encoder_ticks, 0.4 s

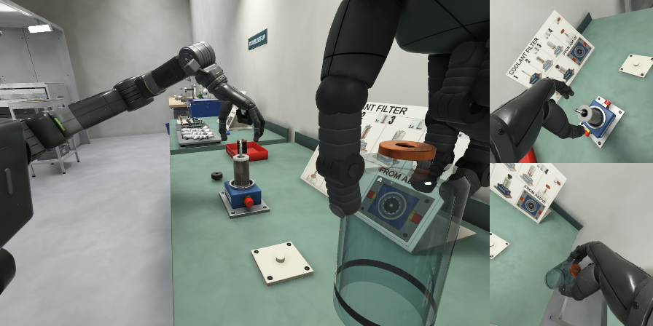R joints 131 60 -86 76 87 -89 15, 560 -419 1125, 0 0 -100, 100 1 0, 50, tips 17 13 124, 24 78 126, 5 78 125, -10 43 56, -22 42 51. L joints 120 31 -87 82 88 -73 29, 608 91 1046, 0 0 -100, -91 42 0, 70, tips 15 -4 124, 23 -89 126, 7 -89 125, -10 -41 63, -21 -40 57. Torso joints 182. Camera 440 -517 1183, 27 91 -32, 96 -29 -3
3536,2727,1075,2909,3040,1039,2223,50,17,13,124,24,78,126,5,78,125,-10,43,56,-22,42,51,3413,2398,1059,2981,3051,1219,2380,70,15,-4,124,23,-89,126,7,-89,125,-10,-41,63,-21,-40,57,182

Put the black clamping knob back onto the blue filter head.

3536,2727,1075,2908,3040,1038,2223,35,18,44,117,22,62,123,6,63,121,-10,43,56,-21,41,51,3428,2385,1072,2953,3064,1197,2364,69,15,-4,124,23,-89,125,6,-89,125,-10,-40,65,-21,-40,59,182
